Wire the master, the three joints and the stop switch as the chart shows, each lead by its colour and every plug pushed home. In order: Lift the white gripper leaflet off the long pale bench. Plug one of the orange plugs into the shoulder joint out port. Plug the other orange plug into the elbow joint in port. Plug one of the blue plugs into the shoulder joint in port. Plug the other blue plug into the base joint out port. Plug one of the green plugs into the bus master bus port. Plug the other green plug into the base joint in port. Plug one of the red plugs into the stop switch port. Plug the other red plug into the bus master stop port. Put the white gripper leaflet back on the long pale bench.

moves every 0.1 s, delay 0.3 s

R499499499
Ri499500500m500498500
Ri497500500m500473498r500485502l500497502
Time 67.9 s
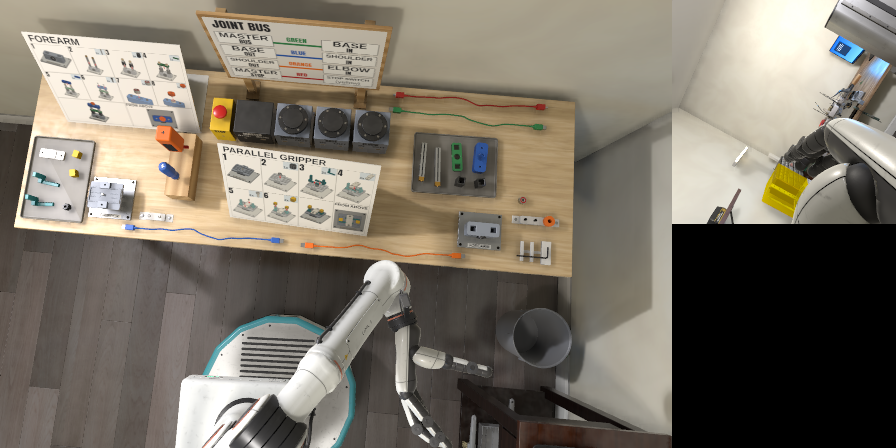C582 R562746194584485448448502415136t521485675i530648677m506649678r482650673l460647646e471698193

Ri494500500m501437479r501441491l502469509
Ri493500499m502424446r502417458l509424494
Rm503447440r503432425l510415454
Rm502479459r502471436l506448436
Rr501495468l501487452
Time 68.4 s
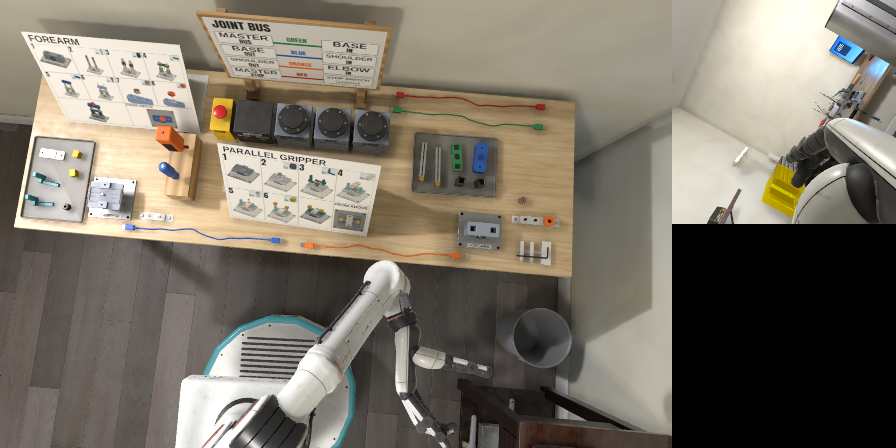C582 R562746194584485448448502415117t521484675i525648677m506598665r483605669l462624654e471698193

Rm500499491l500501482
Rm500500493r501500497l501500497
Rl501500497 B504502500
Rl501500497 B515507500
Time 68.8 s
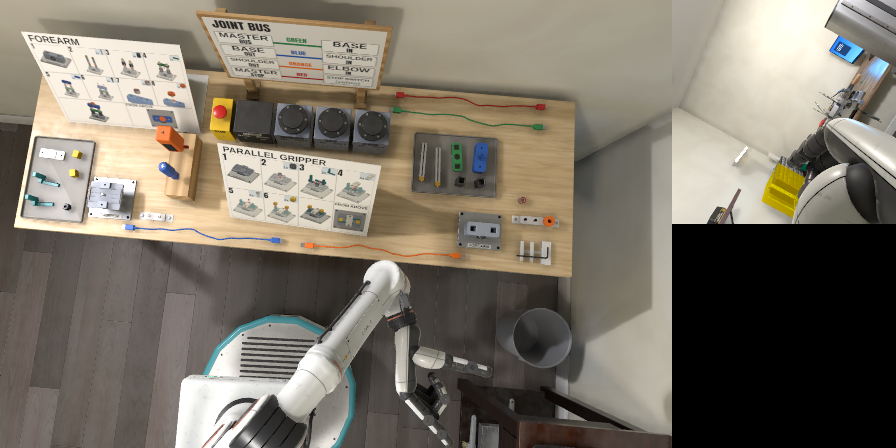C582 R562746194584485448448502415097t521484675i522643678m509562612r485557596l469554590e471698193

B530514500
Rl501501498 B541520500
R498500504 B547522500
Rl500501499 B547522500
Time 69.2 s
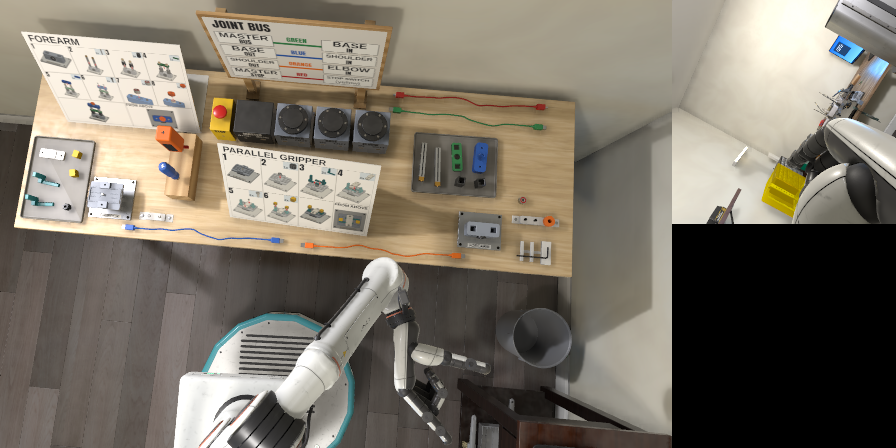C582 R561746197584485448448502415097t521484675i522643678m509562605r486557594l470554587e470698195

B542520500
B531515500
B517508500
hold
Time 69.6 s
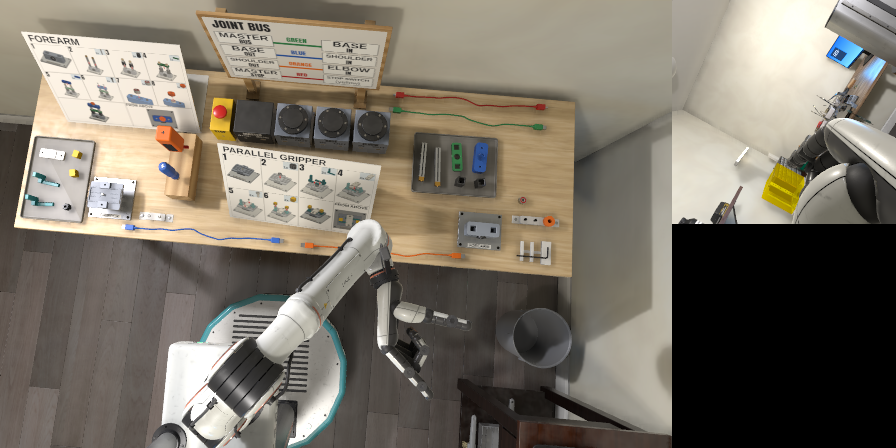C582 R552746219584485448448501415097t521484675i522643678m509562605r486557594l470555585e462698215

hold
hold
hold
hold
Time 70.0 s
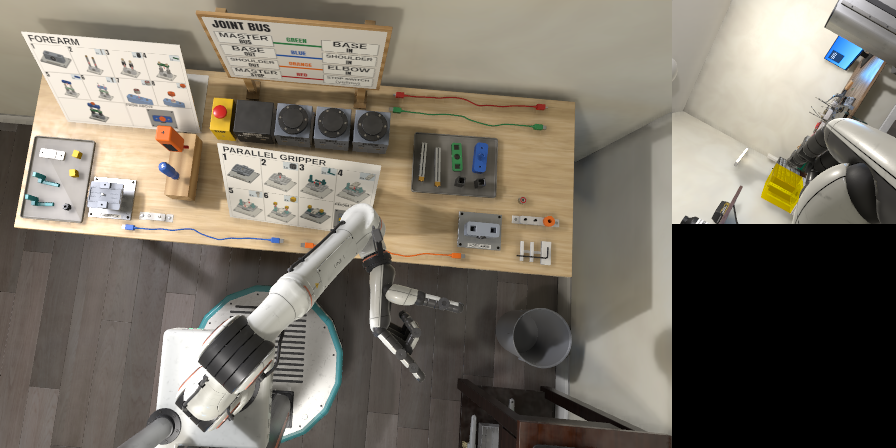C582 R549746225584485448448502415097t521484675i522643678m509562605r486557594l470555585e458698224

hold
hold
R496498506500499505500t500505501i500496500
R492496513501498511500t500511501i500491500
R487493520501497518500t500514501i500492499
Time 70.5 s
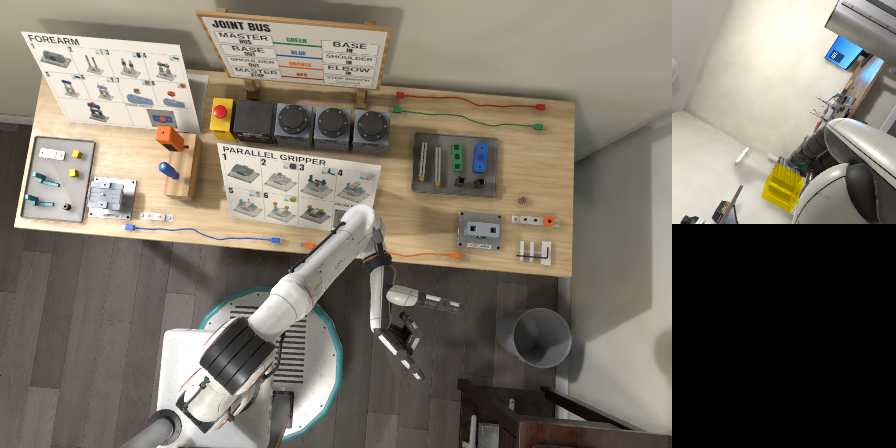C582 R550746225584485448448502415097t521484675i522643678m509562605r486557594l470555585e458698224

R486491525501495522500t500513500i500494498
R485491529502493525500t500512500i500493499
R484491532503492527500t500513500i500488500
R484490532502490528500t500513500i500487500
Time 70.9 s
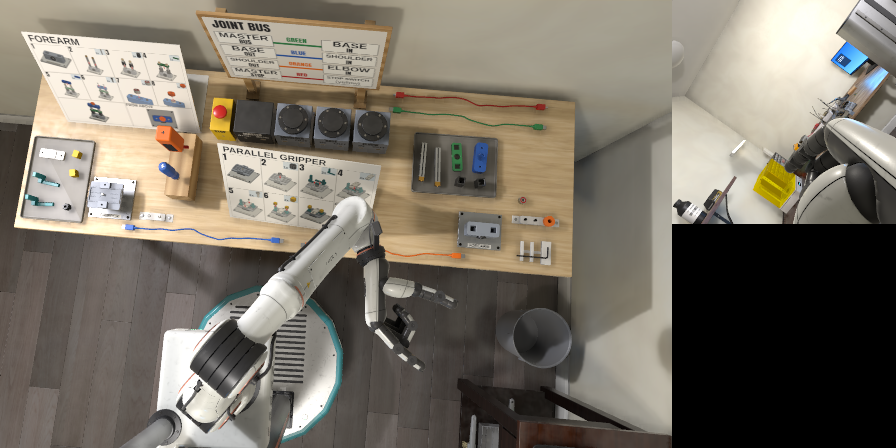C582 R547746231587499451451494413081t522495677i522633679m509562605r486557594l470555585e454696223

R485490532502488527500t500511500i500487499
R485491531502487526500t500509498i499487490
R486492531501486526500t500509493i500488484
R486492530501485526500t500510485i502489481
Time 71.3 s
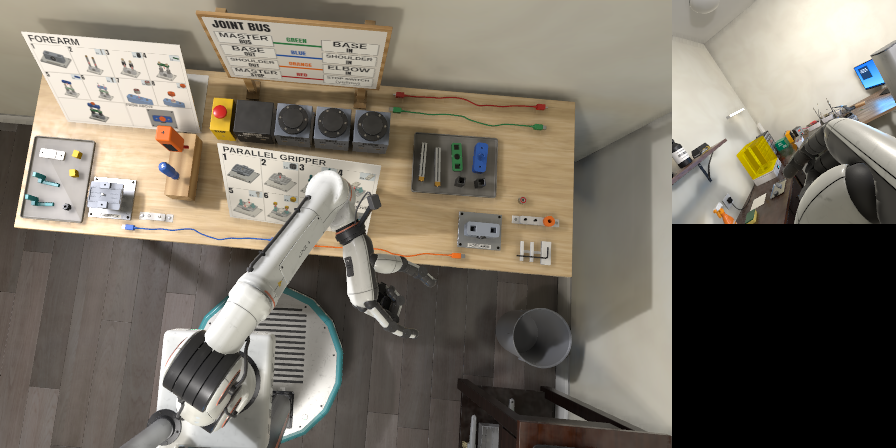C582 R540744245585536461467480408058t522512677i522620678m509562605r486557594l470555585e445692218

R486493530500484525500t500507486i502490489
R487496529499482524500i502491495
R487498529499481524500t502506492i501497500
R486499528499480523500t502511494i500497500
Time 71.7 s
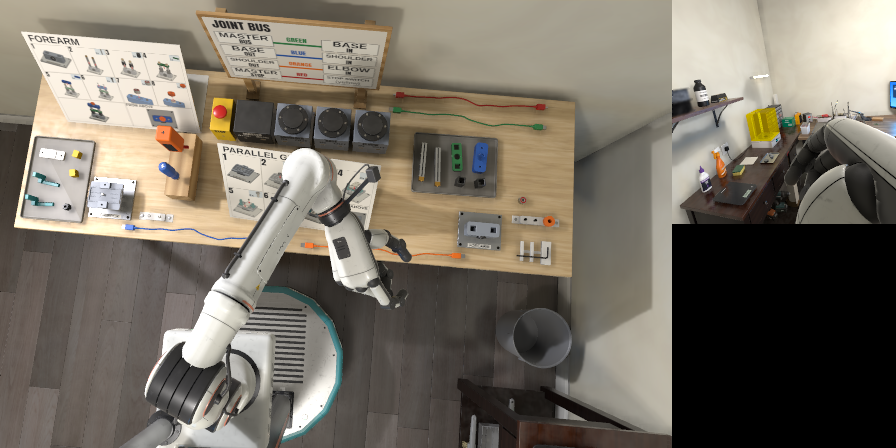C582 R533742260570568478496474404035t522526669i522602661m509562605r486557594l470555585e440690215

R486500528498480522500t501506499i501495498m500500499r500500499l500500499
R485502528497479521500t500498499i500498500m500500501r499500500
R485503528497478520500t500498499m500500501
R484505528497477519500t500500498r500500501l501500500
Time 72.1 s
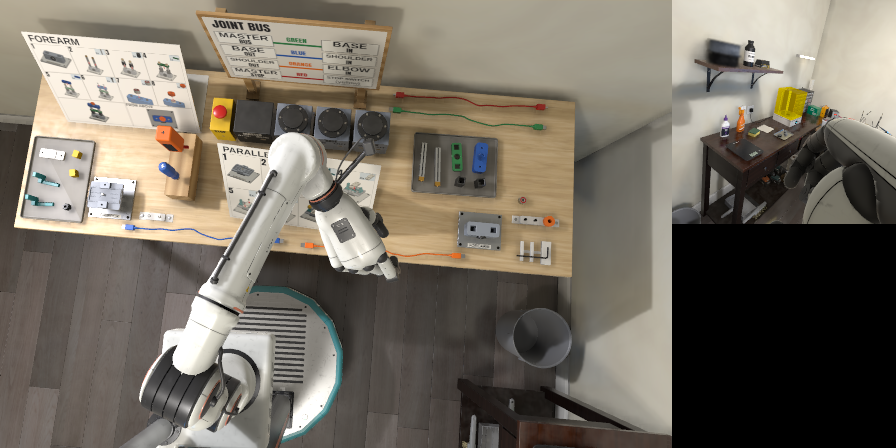C582 R525743274545589492531476408023t523534656i524595657m509562605r486557594l470555585e438690214

R484506527497477519500t501506499
R485507527497476518500t501510498i501493497m500500498r500500498l501500498
R484508527497475517500t501503500i500500499m500501500r499500500l500500501
R484508527498475516500i500501500r500500501l500500501
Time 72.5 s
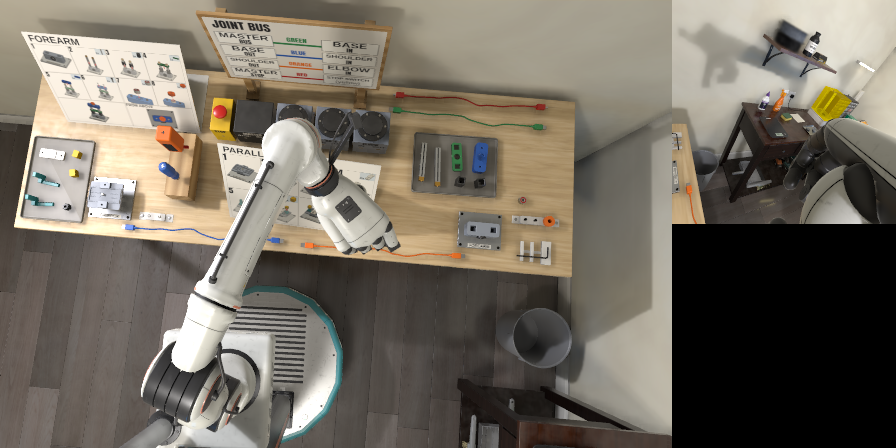C582 R516745287517599496565486425021t523535655i524593657m509562606r486557594l470555584e439690216

R483508527498475515500m500500501r500500501l500500501
R483509527498475514500
R483509528498474513500
R482509528499473512500
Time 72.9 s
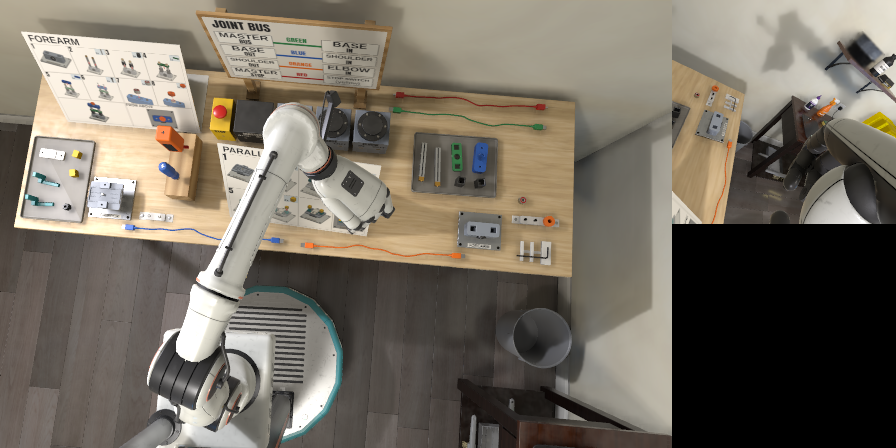C582 R508748299492599491589503455015t524541654i525592656m509562605r486557594l470555585e440692220

R482509527499473512500
R482509527500473511500
R481509528500473510500
R481510526501473509500
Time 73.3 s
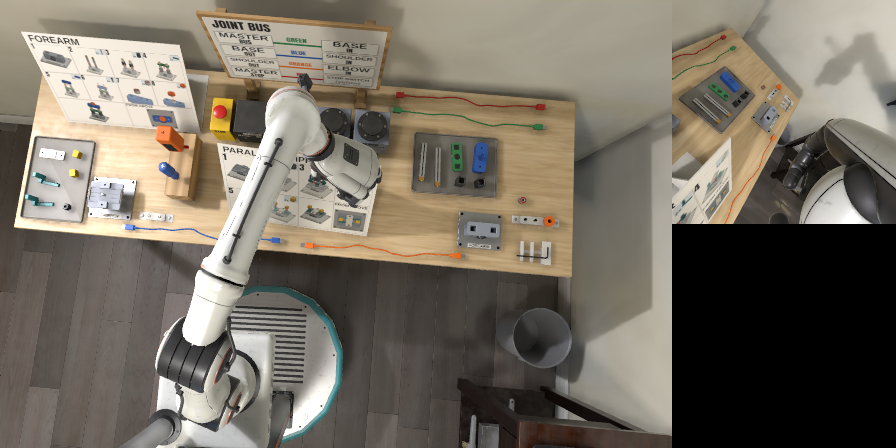C582 R500751310479596481597519488016t524540655i525593656m509562605r486557594l470555585e442695226

R482512526501472509500
R483515524501472509500
R483519523501472509500
R484522521501473508500
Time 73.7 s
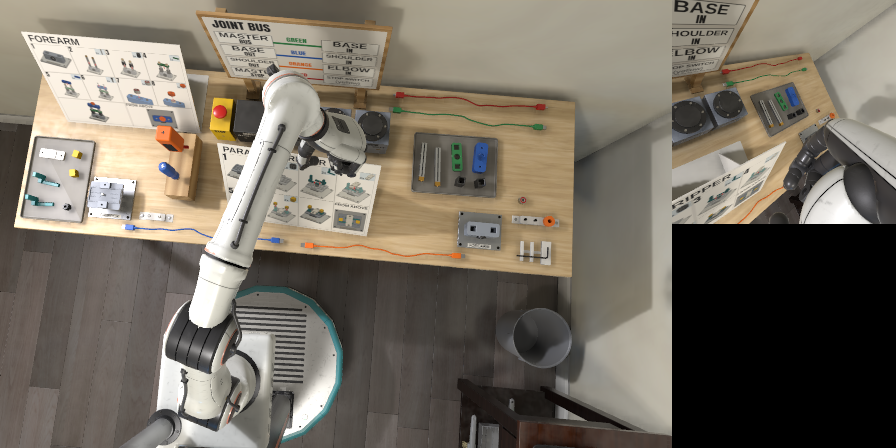C582 R490756323475591467588536532017t524539655i525593656m509562605r486557594l470555585e444698232

R485524519501473508500
R486527516501474508500
R488527514501476507500
R490524511501480506500
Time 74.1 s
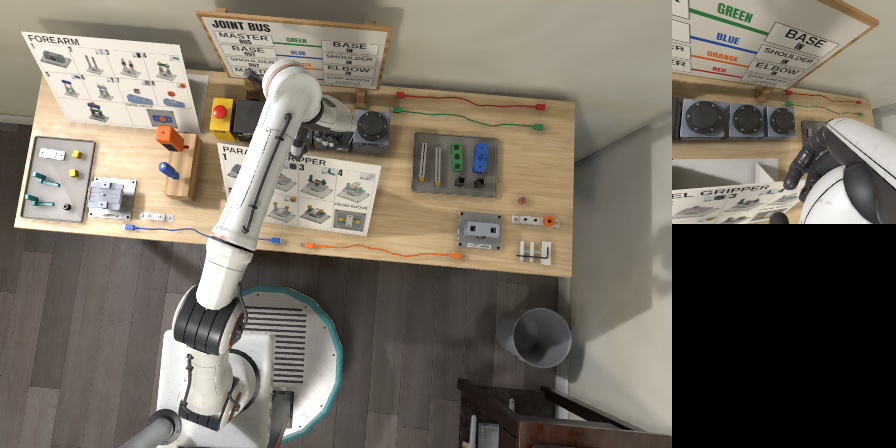C582 R483763333480588456561546565017t524539655i525593656m509562605r486557594l470555585e445702239

R492520509502484505500
R494516506502487504500
R496513504502491503500
R498508502501495502500
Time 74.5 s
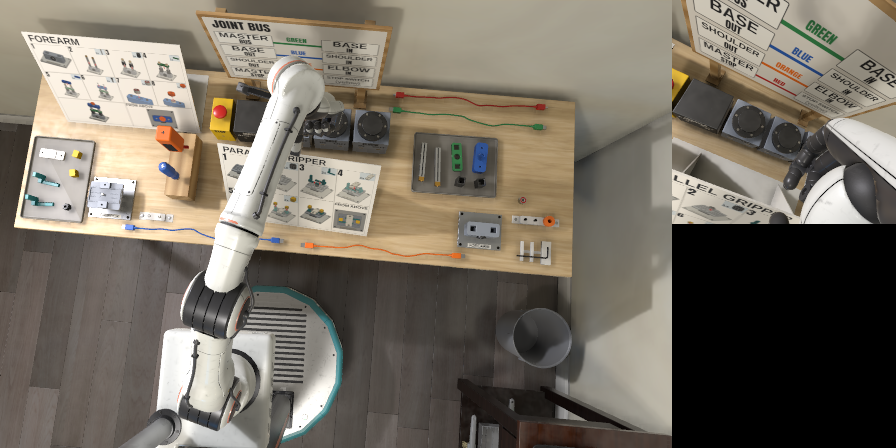C582 R477774340489586450528551581017t524539655i525593656m509562605r486557594l470555585e447707245

hold
hold
hold
hold
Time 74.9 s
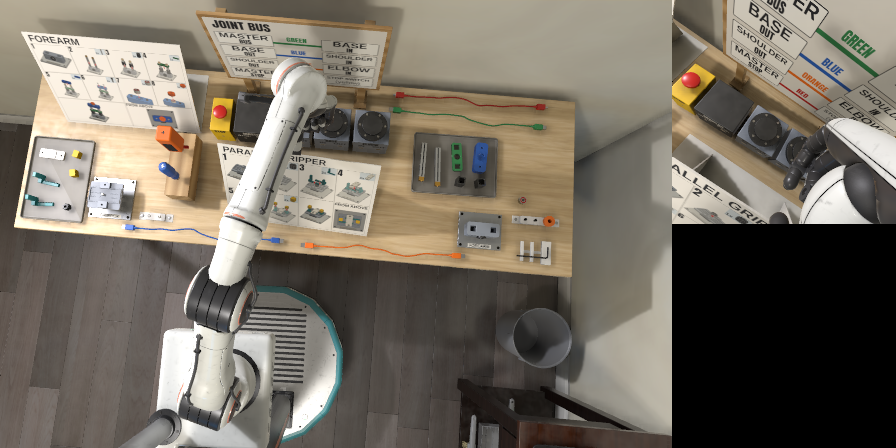C582 R476779342493586450513550585017t524539655i525593656m509562605r486557594l470555585e447709247

hold
R500498498
hold
hold
hold
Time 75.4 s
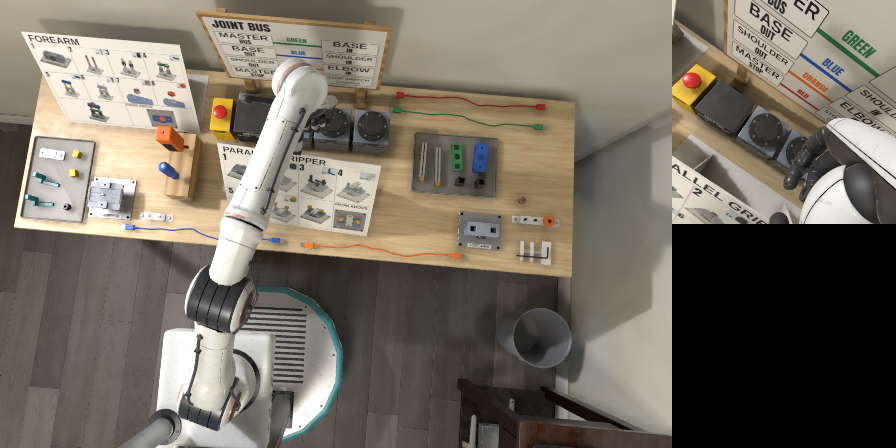C582 R476780342493586450512550586017t524539655i525593656m509562605r486557594l470555585e448709247

R499508491
R498516483
R497520481
R498520484
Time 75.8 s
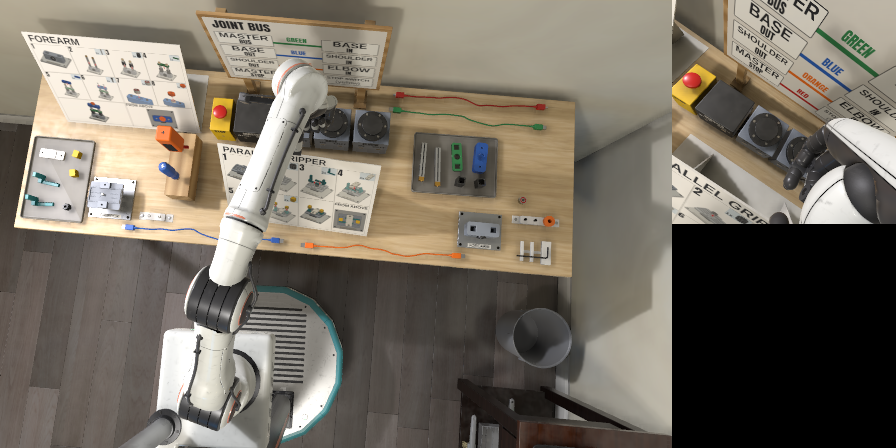C582 R476780342493586450512550586017t524539655i525593656m509562605r486557594l470555585e448709247

R498518487
R499513490
R499506494501500500500
hold
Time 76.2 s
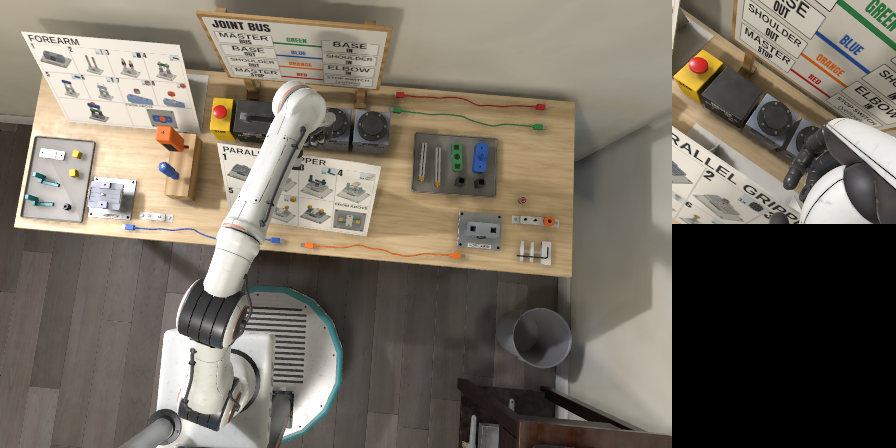C582 R475789335493586450512551585017t524539655i525593656m509562605r486557594l470555585e446704241

hold
Rt500505500i500498500
Rt500507500i500496500
Ri500495500
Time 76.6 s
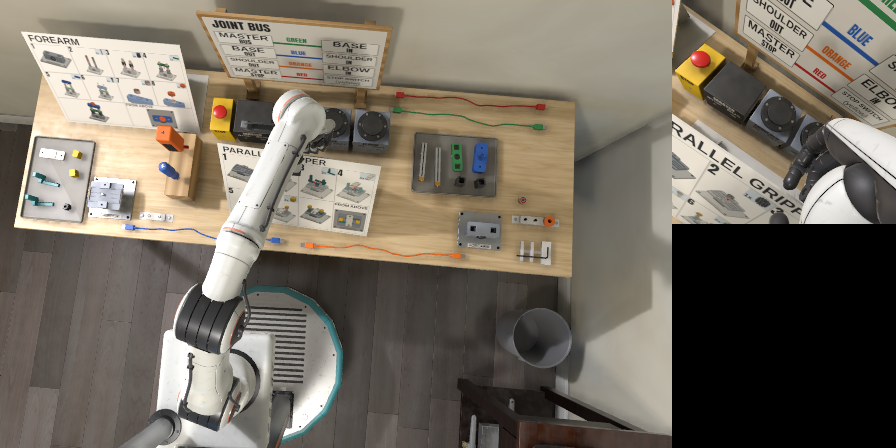C582 R474792333493587451512550586017t524539655i525593656m509562605r486557594l470555585e445702239

Ri500495500
Ri501495500
Rt500501500i501495500
Rt500502500i501495500
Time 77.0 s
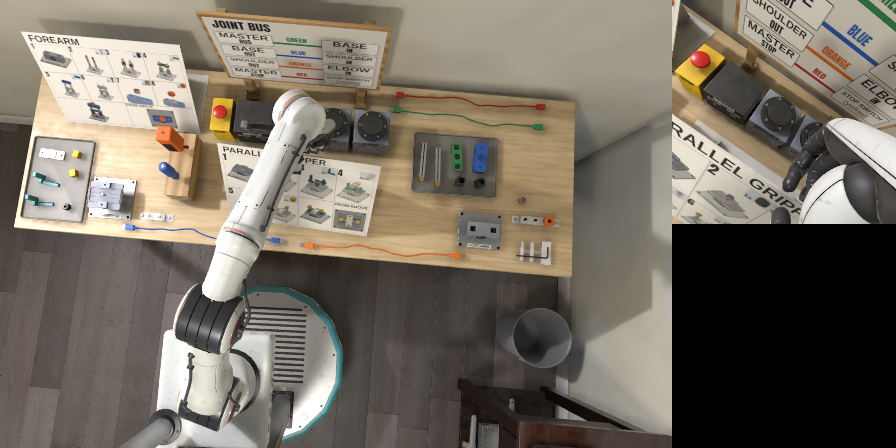C582 R474792333493587451512550586009t525546655i525590656m509562605r486557594l470555585e445702239

Rt500503500i500495500
Rt500504500i500495500
Rt500504500i500495500
Rt500504500i501495500
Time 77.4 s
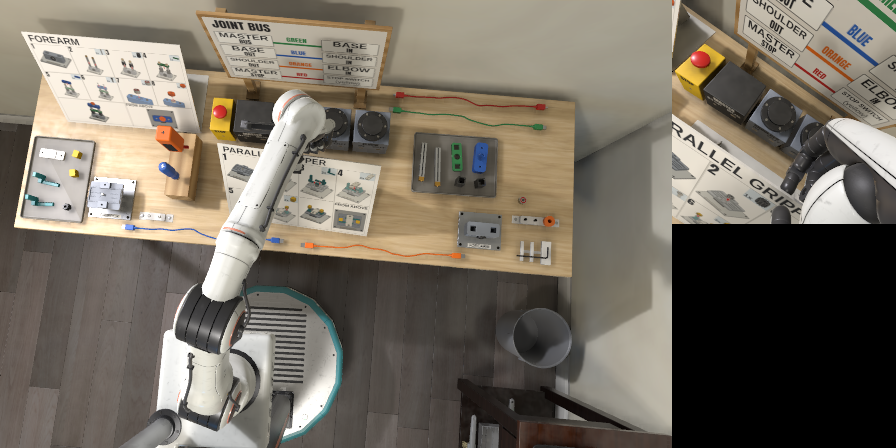C582 R474792333493587451512550586003t525548655i526583657m509561605r486557594l470555585e445702239

Rt500504500i501495500
Rt500504500i500500499
Rt500504500
Rt500504500
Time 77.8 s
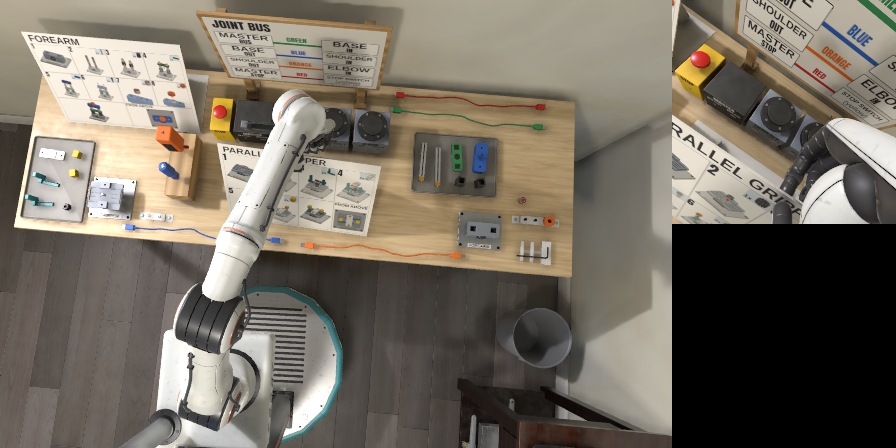C582 R474792333493587451512550586000t525553655i526578657m509561605r486557594l470555585e445702239

R500499499t500500499i500499500
Rt501507496i502491496m500500498r500500498l501500498
Rt502515491i503483491m500499495r500500496l501500496
Rt503521487i504479486r500500496
R499496499i504480487m500500495r500500496l501501496
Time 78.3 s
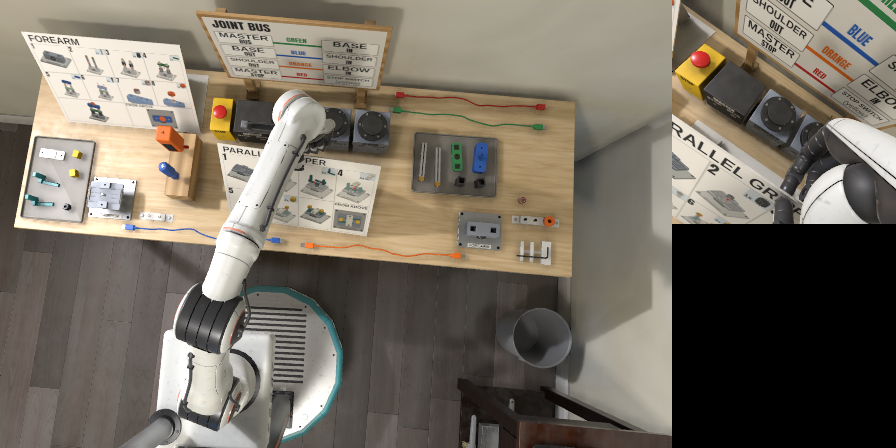C582 R474792333493587451512550586000t525557655i526579657m509562605r486557594l470555585e446702239

R497486497500500499500t504521488i505479487m500500495r500500496l501501496
R495473492499501497500t503521488r500501496
R493466479498501497500m500500496r500501496l500501497
R492465464497500498500m500500496r500501496l500501497
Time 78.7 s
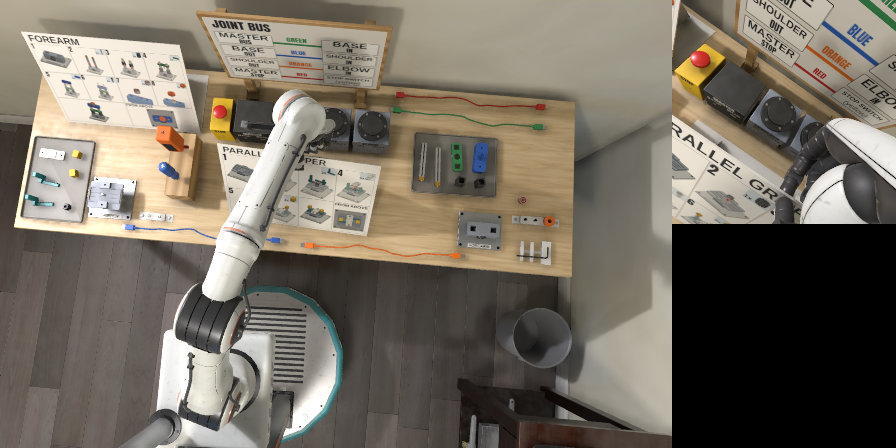C582 R474792333493587451512550586000t525558654i527577656m509561600r486557589l470556580e445702239

R492471451
R492477444m500501496r500501497l500501497
R489481441498499501500
R482482442498498501500m500502498r499502498l500501498
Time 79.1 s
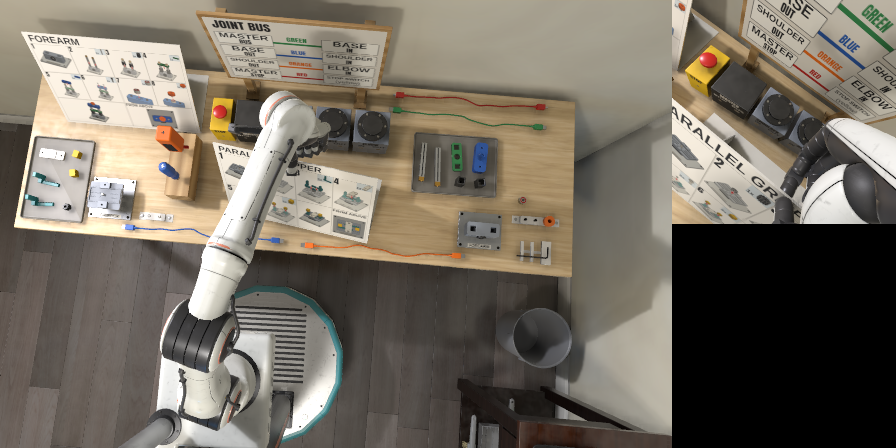C582 R472779324496586449515551585000t525558654i526577656m509561594r486557584l470557576e441696230

R468485450498495500500
R455488458498492500500
R446493470498490500500m500501499r500502498l500501499
R441497480498488500500
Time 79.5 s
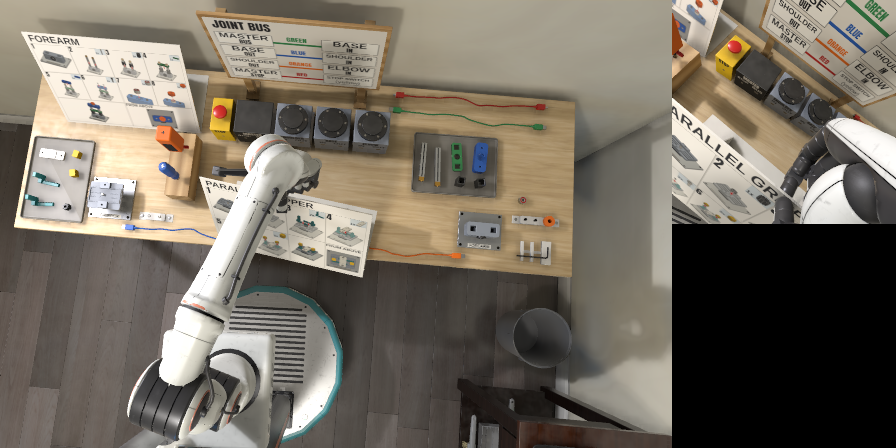C582 R467771300496586450514550585000t525558654i526577657m509563590r486559581l469558573e434687206

R437499485498486501500
R436499486498484501500
R436499486499484501500
R436499486499484502500
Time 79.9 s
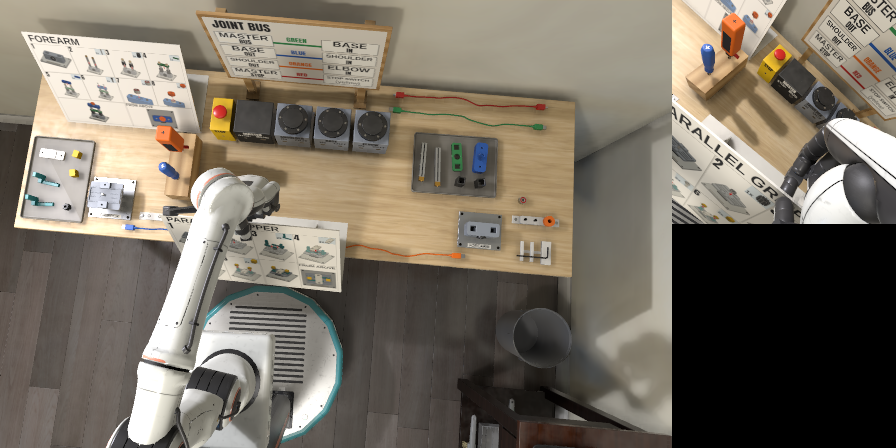C582 R448767287503586450504550586000t525558654i526577657m509564589r486560580l469559572e427686188

R436499486498483502500
R436500486498483501500
R437500486499484502500
R437499485499484502500
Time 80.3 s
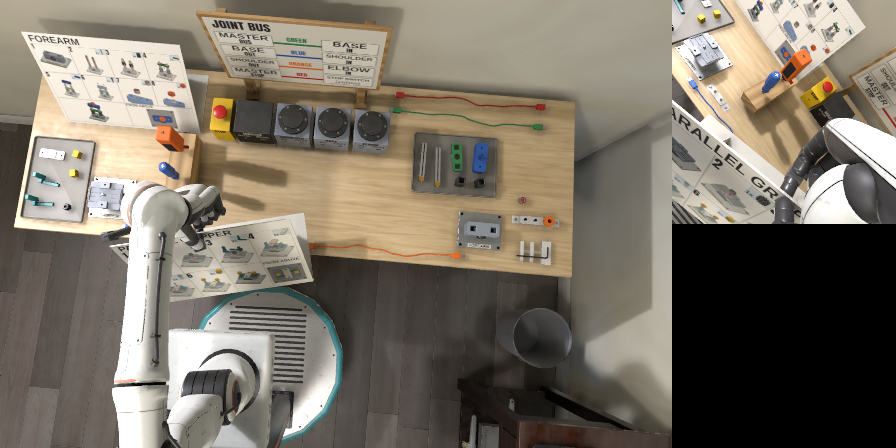C582 R418767280518586452481551584000t525558654i526577657m509564589r486561579l469560572e428686181

R437499485498484502500
R436499486498485502500
R436500486499486501500
R437500485499487501500
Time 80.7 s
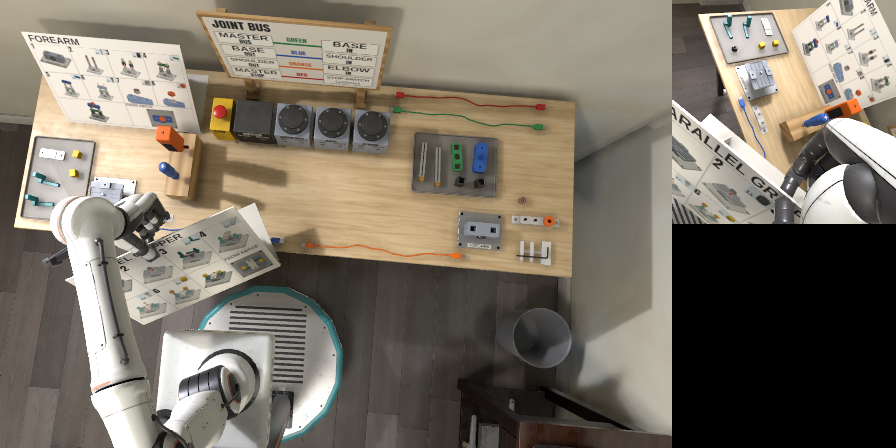C582 R391767274530585457461552576000t525558654i526577657m509564589r486561579l469560572e430686184

R438499485499487502500
R438499485500488502500
R439500483500489502500
R439501480500490503500
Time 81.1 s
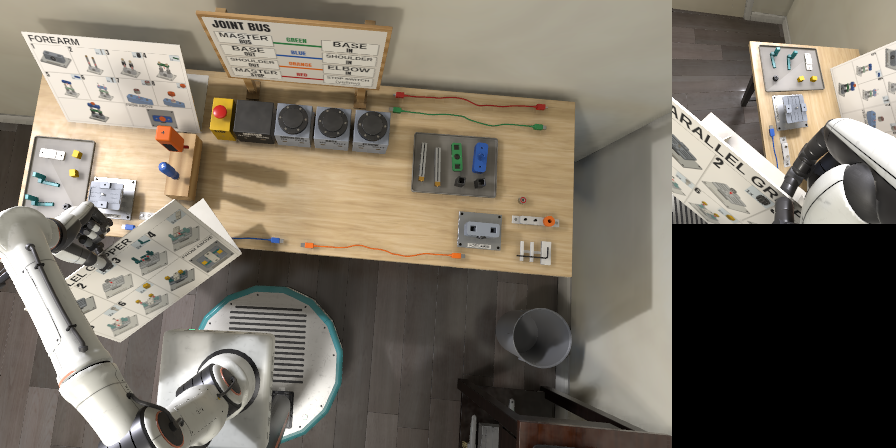C582 R364767268540584464445554564000t525558654i526577657m509564589r486561579l469560572e426686193

R442502474500490503500
R446504467500488502500
R452508459500487501500
R458510453499487501500
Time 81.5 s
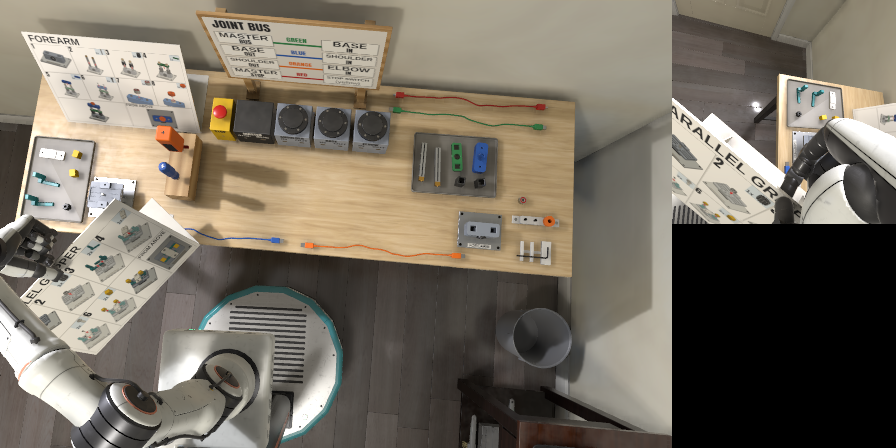C582 R341767262545584471436553555000t525558654i526577657m509564589r486561579l469560572e415687201

R464512447499487501500
R469513444499487501500
R472514443499486501500
R472514443499486501500
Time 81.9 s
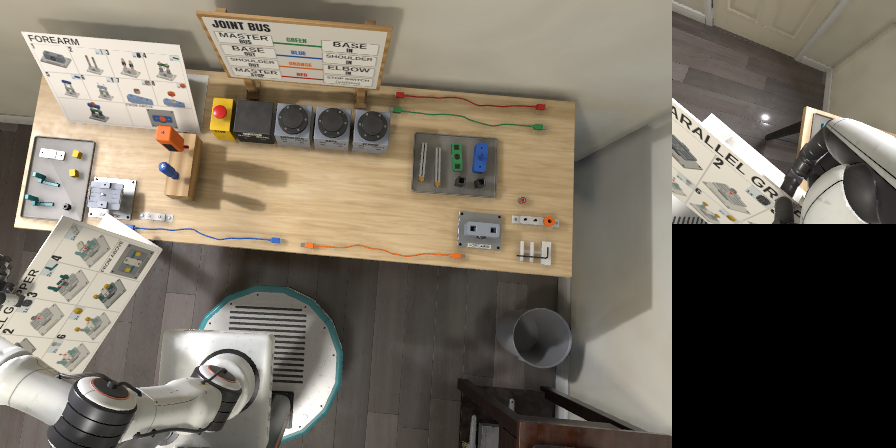C582 R318770247549585480426553542000t525558654i526577657m509564589r486561579l469560572e405689202

R473514443499487500500
R473515442499488501500
R473517444499488501500
R474521446499488501500
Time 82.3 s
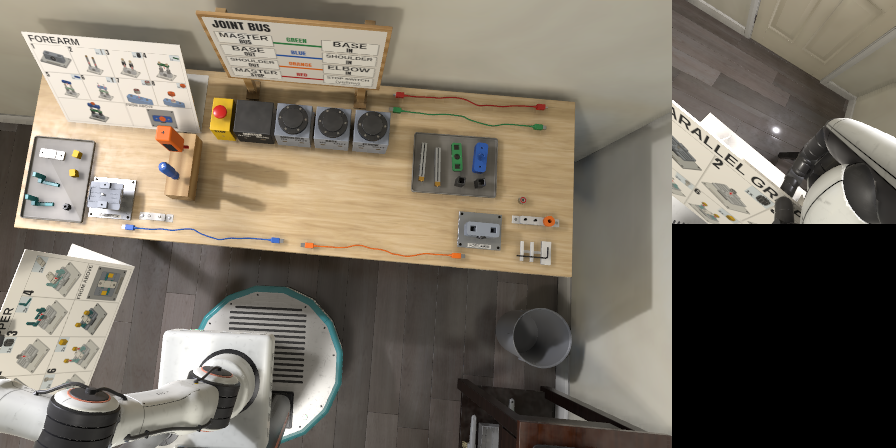C582 R304777221552585492418553524000t525558654i526577657m509564589r486561579l469560572e398691198

R476531451499489500500
R481541458499491500500
R486551470499494499500
R491557481500496499500
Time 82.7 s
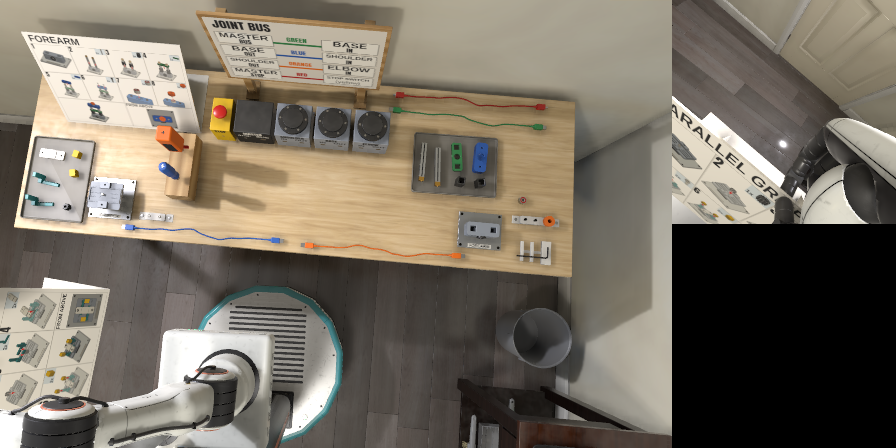C582 R293784200553585501416553510000t525558654i526577657m509564589r486561579l469560572e389695193

R496562491500498498500
R499563497500499498500
R500564499500500498500
R501563500500500499500
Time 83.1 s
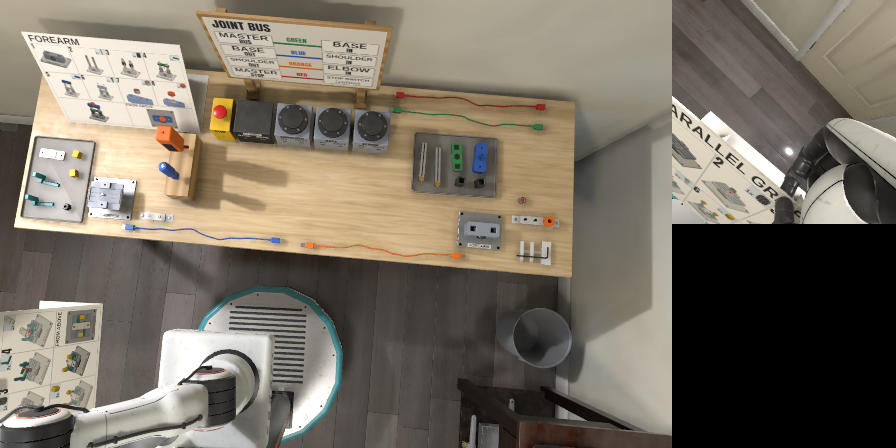C582 R285806184555583509417555499000t525558654i526577657m509564589r486561579l469560572e376702189

R501564500500500500500
R501563500500499500500
R500563500
R500563500
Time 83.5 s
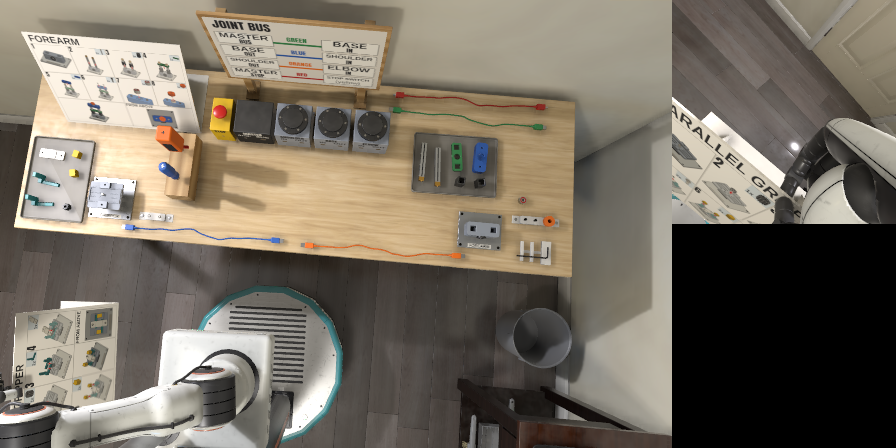C582 R285834183559580510419559499000t525558654i526577657m509564589r486561579l469560572e365712188

R501563501
R502563501
R501562500499501503500
R501563500
